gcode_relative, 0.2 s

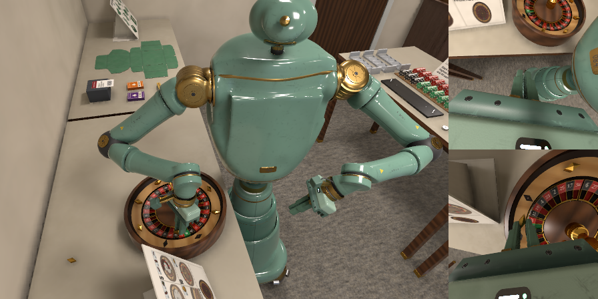R 299 -308 957, 15 -16 -98, -85 -53 -4, 13. L 309 44 1022, -9 -65 -75, -99 15 0, 4. Base. Camera 793 -250 1754, -72 11 -68, 12 99 3

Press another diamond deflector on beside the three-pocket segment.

T1 G91 G1 X-1.8 Y18.1 Z-0.6 A0.3 B1.7 C7.5 S0.0
T2 G91 G1 X0.0 Y0.0 Z0.0 A0.0 B0.0 C0.0 S7.2
